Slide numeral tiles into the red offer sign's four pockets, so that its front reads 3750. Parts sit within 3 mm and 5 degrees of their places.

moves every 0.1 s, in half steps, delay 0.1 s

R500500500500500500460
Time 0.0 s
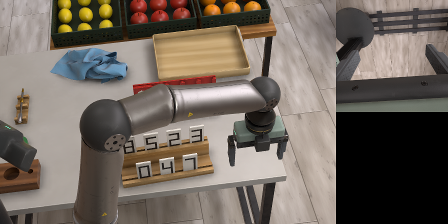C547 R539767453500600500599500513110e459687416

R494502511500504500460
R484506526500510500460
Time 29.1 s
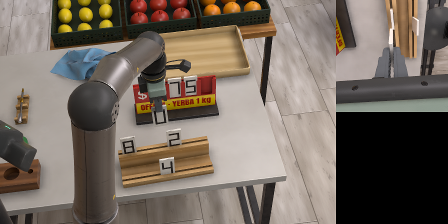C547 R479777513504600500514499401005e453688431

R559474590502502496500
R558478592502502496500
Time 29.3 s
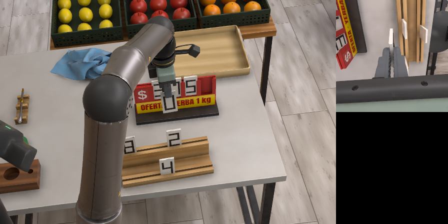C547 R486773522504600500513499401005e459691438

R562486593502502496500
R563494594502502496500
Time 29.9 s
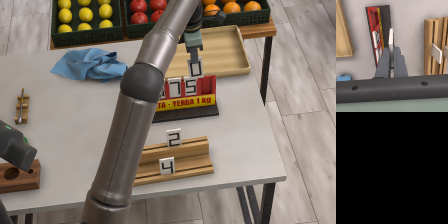C547 R507770552507600500511499401005e474711466

R530546545
R510542519
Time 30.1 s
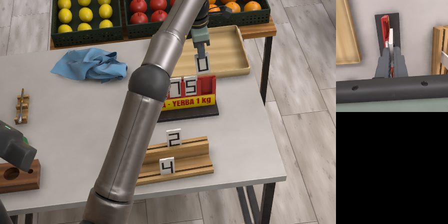C547 R512775560508600500510499401005e477720475

R503522504
hold
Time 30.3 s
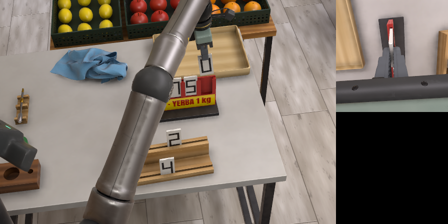C547 R513779563509600501510500401005e477723477

R500500500
hold
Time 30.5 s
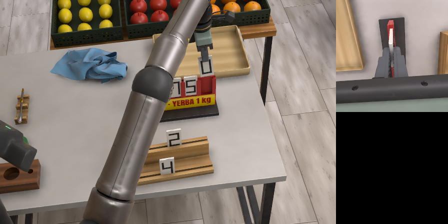C547 R514780563509600501510500401005e477724477

hold
R497508501
R496514500
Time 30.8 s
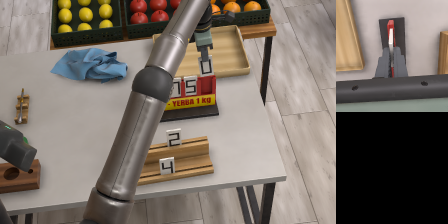C547 R514780563509600501510500401005e477723477

R496514503
R498510504
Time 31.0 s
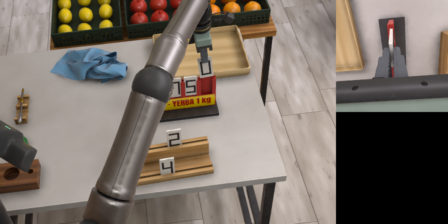C547 R513782563509600501510500401005e477723477

R496510503
R496512500499500502500
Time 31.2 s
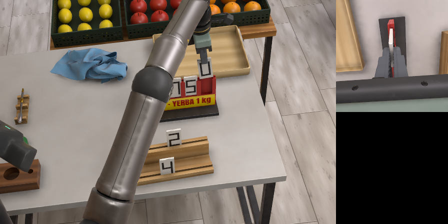C547 R513783563509600501510500401005e477724477

R503518499501500507500
R509530500499500515500
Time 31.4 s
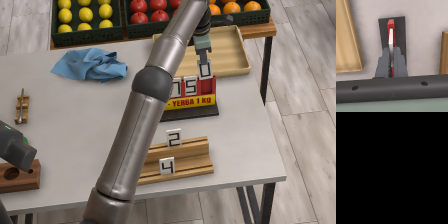C547 R513784563509600500510500401005e477724477

R509546500497500514500
R504558500498500508500
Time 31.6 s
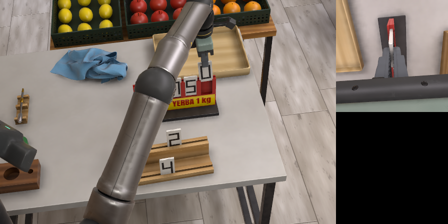C547 R514787563504600500510500401005e480726478

R501552498501500503500e516510499
R501542498e514506498
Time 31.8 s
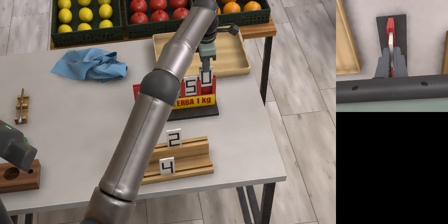C547 R514793563501600499510499401005e481729479

R500528500
R499514502
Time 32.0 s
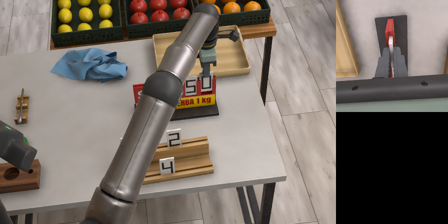C547 R514798563500600500510500401005e483730479

hold
hold
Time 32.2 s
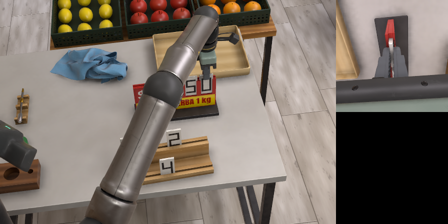C547 R514800563500600500510500401005e483730479

R500502500500500500540
R500502500500500500540
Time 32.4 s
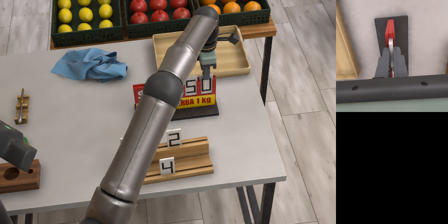C547 R514800563500600500510500401005e483730479

R500500500500500500525
hold
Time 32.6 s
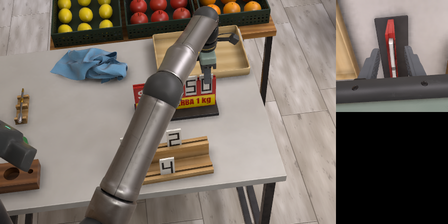C547 R514800563500600500510500401045e483730479

hold
hold
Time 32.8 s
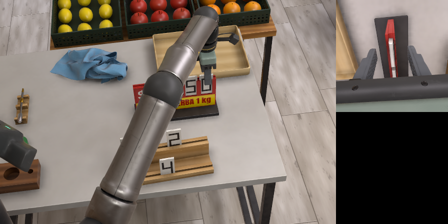C547 R514800563500600500510500401050e483730479

R500496500
R500480500
